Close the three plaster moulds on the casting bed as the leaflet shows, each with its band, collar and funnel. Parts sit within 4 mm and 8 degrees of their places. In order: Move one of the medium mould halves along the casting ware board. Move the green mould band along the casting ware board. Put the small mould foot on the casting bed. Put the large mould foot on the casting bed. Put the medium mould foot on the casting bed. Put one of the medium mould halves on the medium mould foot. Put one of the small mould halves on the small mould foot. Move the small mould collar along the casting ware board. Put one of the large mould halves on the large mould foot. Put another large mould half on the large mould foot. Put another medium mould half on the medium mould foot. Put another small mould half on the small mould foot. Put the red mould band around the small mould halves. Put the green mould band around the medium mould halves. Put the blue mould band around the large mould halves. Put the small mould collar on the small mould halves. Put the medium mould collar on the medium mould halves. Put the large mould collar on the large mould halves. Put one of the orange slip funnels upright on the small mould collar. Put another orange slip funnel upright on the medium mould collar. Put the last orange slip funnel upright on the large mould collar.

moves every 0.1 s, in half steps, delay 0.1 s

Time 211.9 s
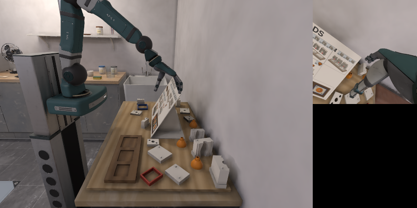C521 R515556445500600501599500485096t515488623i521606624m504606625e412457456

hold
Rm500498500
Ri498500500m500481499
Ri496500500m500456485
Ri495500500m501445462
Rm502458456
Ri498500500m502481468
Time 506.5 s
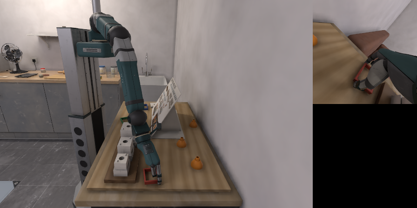C521 R502625379517598505527500404043t515508624i515588626m506544568e460498443

R500498500t503536493m500500497
R500486500m500500497
R497470500
R490454501
R479444504500502500500
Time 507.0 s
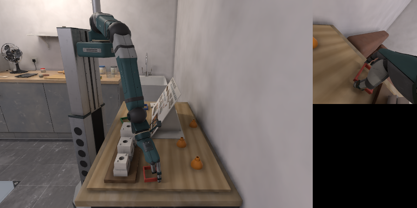C521 R501621379517598505527500404043t515508625i515588625m506544564e460495442

R463434505500506500500
R450432506500508500500
R446436505500508500500
R449444508501508501500
R446460507501508501500
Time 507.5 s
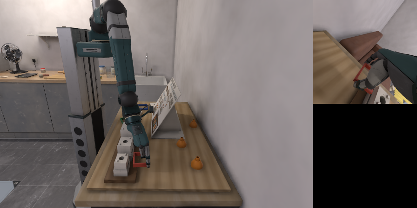C521 R490604380518598503522499402042t515508625i515588625m506544564e457475439

R443478507501508501500
R443492507501510501500
R448498506500510500500
R455502505500508500500
R467504504500506500500
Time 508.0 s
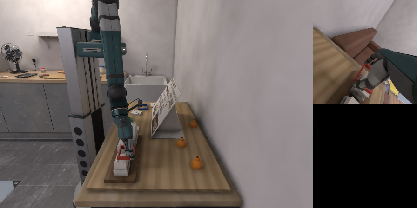C521 R477600383518598502514499401042t515508625i515588625m506544564e450466437

R479506501
R487508501
hold
R497502500500500500500
hold
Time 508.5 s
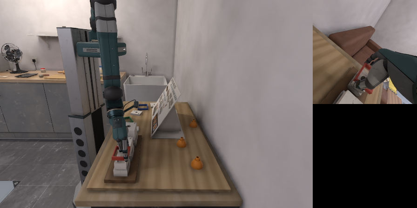C521 R473601383517598501511499401042t515508625i515588625m506544564e448466436

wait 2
R499510501500502500500
R499520501500504497500
R499522501
R497518500
R499512499
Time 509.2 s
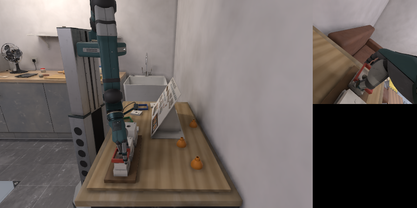C521 R472604383519598501510499400042t515508625i515588625m506544564e448469435

R499512501
R500510500
R500512500
hold
hold
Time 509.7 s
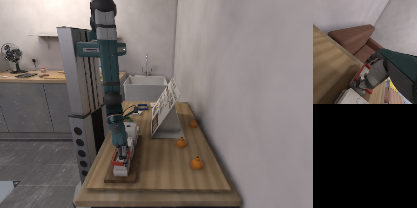C521 R472608383519598501510499400043t515508624i515588625m506544564e448472435

hold
R500510500
R500520500
R500522500
R500518500
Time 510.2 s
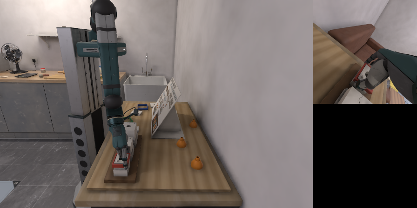C521 R472611383519598501510499400043t515508624i515588625m506544564e448475435

R500514500
R500510500
R500506500
hold
hold
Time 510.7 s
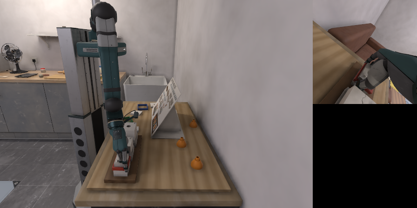C521 R472613383519598501510499400042t515508624i515588625m506544564e448478435

Rt501518498i502481499
Rt500499500i500499500
Rt500498500i500502500
Rt500496500i499504500
Rt500493500i500506500m500500503
Rt500494500i500505500m500500506
Rt500497500i501500500m500499507
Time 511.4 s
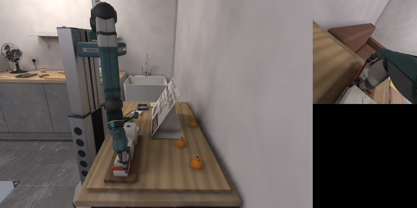C521 R472614383519598501510499400050t515503624i514592625m506544564e448478435

Rm500500506
R500498500t500501500m500500505
hold
R500496500t500501500
R500496500
